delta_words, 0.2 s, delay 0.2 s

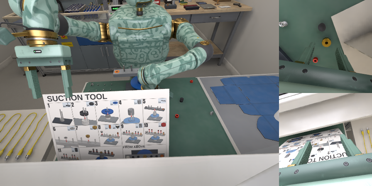R -245 243 260, -1 87 -50, -100 -2 -1, 75. L 23 513 407, -1 100 0, -59 0 -81, 55. Base. Camera 577, -3 70 72, 100 5 0

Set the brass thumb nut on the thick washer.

R right 0 L right 2 down 10 near 3 cw 4 close 12 B500500500
